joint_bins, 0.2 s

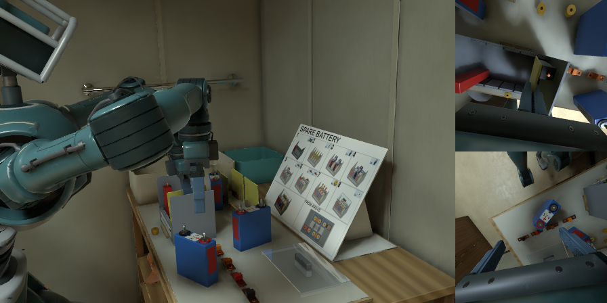R joints 122 55 -104 120 -68 91 -103, 366 -209 1003, -1 0 -100, 22 98 0, 110. L joints 107 26 -107 110 98 -76 -100, 408 64 902, 5 0 -100, -1 -100 0, 2. Torso joints 322. Base. Camera 158 -999 1289, 32 92 -23, 94 -34 -5

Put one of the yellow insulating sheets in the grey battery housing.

128 128 128 128 128 128 128 255 127 128 129 127 128 128 124 0 128 128 128 128
